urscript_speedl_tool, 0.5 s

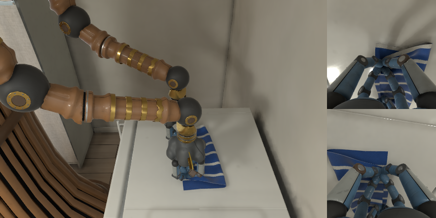R 42 751 579, -1 100 2, -77 -2 64, 0, tips 0 -13 175, 11 -3 174, 0 4 169, -12 0 174. L 26 752 752, 0 100 0, 64 0 77, 3, tips 0 13 175, 7 2 171, 0 -9 172, -12 -2 174. Camera 768, -3 62 78, 100 5 0

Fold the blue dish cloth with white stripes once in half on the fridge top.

speedl(in_tool([0.017, 0.011, -0.009, -0.15, -0.05, -0.01]), a=5) # right
rq_move(206) # right
set_thumb([0.000, -0.053, 0.026]) # right
set_index([0.067, -0.001, 0.038]) # right
set_middle([0.000, 0.066, 0.033]) # right
set_ring([-0.067, 0.000, 0.038]) # right
speedl(in_tool([0.007, 0.005, 0.017, 0.00, 0.00, 0.00]), a=5) # left
rq_move(255) # left
set_thumb([0.000, 0.000, 0.000]) # left
set_index([0.000, 0.000, 0.000]) # left
set_middle([0.000, 0.000, 0.000]) # left
set_ring([0.000, 0.000, 0.000]) # left
